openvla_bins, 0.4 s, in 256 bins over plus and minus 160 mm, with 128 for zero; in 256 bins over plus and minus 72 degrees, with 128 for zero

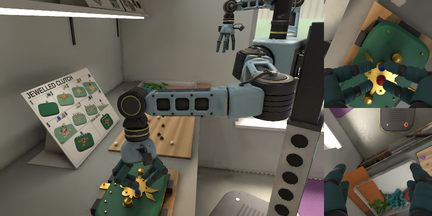R 362 -335 1272, 0 93 36, -62 28 -73, 112, tips 19 -66 131, 19 66 131, -19 66 131, -19 -66 131. L -53 201 571, 4 97 23, -94 12 -32, 16, tips 19 17 109, 19 -16 109, -19 -16 109, -19 16 109. Base. Camera 476, 0 -93 -36

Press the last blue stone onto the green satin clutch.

128 128 128 128 128 128 255 128 128 128 128 128 128 128 128 128 128 128 128 134 95 188 128 124 126 49 128 128 128 128 128 128 128 128 128 128 128 128 128 128 128
